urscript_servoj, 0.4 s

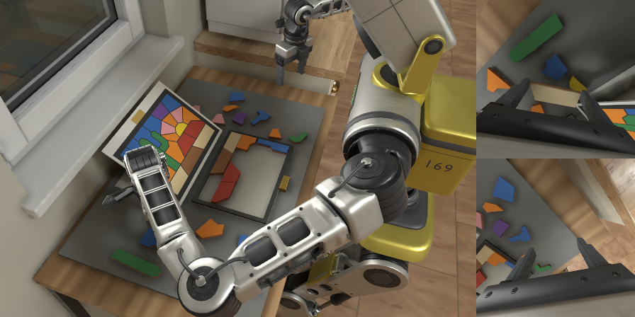R joints 66 87 -70 132 -93 88 -105, 300 -329 136, 0 0 -100, -50 -87 0, 81. L joints 65 48 -71 96 -106 92 82, 465 244 74, 0 0 -100, 61 -79 0, 98. Torso joints 409. Base. Camera 132 637 839, 22 -63 -75, -94 -33 0
servoj([1.1474, 1.5234, -1.2152, 2.3093, -1.6260, 1.5339, -1.8332]) # right
rq_move(67) # right
servoj([1.1347, 0.8437, -1.2337, 1.6707, -1.8562, 1.5970, 1.4271]) # left
rq_move(29) # left
set_torso([0.409])
set_base([0.000, 0.000, 0.0000])

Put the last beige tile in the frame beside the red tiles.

servoj([1.1399, 0.8758, -1.2498, 1.7455, -1.8373, 1.5985, 1.1540]) # left
rq_move(37) # left
